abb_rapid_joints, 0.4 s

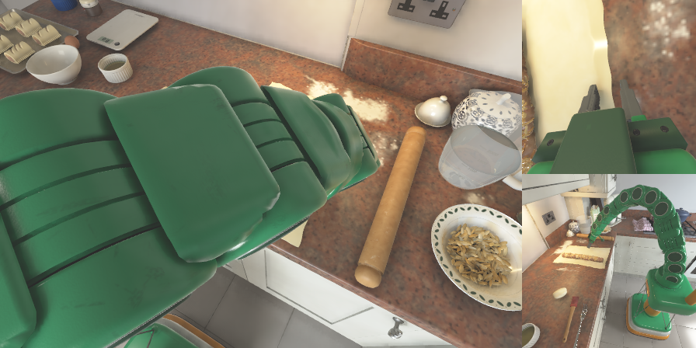R joints 17 12 11 23 7 10 -43, 730 -237 929, 47 13 -87, 9 -99 -10, 36. Camera 336 -289 1481, 46 28 -84, 48 -88 -3
MoveAbsJ [17.2,11.9,11.0,23.1,7.2,10.1,-42.9], vmax, fine, tool0;
g_MoveTo 36.0;

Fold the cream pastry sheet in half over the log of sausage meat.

MoveAbsJ [17.0,11.8,10.7,23.2,7.5,10.1,-42.3], vmax, fine, tool0;
g_MoveTo 14.8;
